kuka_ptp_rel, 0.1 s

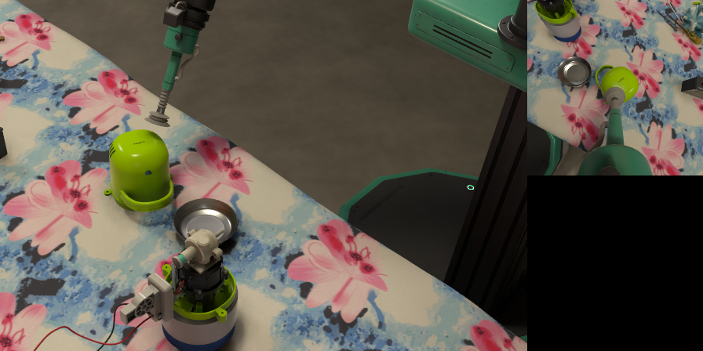R joints -47 44 52 34 43 40 -107, 383 529 132, -13 51 -85, 85 49 16, 40. Torso joints 584. Camera -414 1194 976, 47 -56 -68, -73 -68 6

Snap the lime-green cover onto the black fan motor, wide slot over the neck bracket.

PTP_REL {A1 -2.16, A2 -0.55, A3 -2.22, A4 2.32, A5 -6.55, A6 -0.97, A7 11.61}
